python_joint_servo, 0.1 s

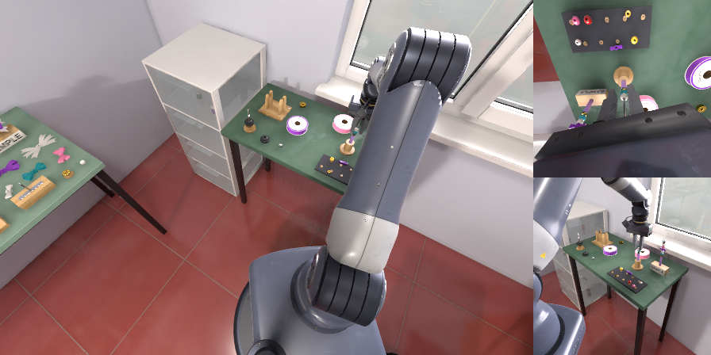R joints 26 53 65 0 62 -1, 563 -241 133, 0 0 -100, 42 91 0, 21. Torso joints 463. Base. Camera 11 145 755, 53 -6 -85, -11 -99 0
arm.servo_j([0.448, 0.925, 1.133, 0.004, 1.080, -0.018])
arm.gripper.move(0.021)
torso.move(0.463)
base.move(0.000, 0.000, 0.000)

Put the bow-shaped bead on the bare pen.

arm.servo_j([0.446, 0.874, 1.278, 0.003, 0.987, 0.080])
arm.gripper.move(0.038)
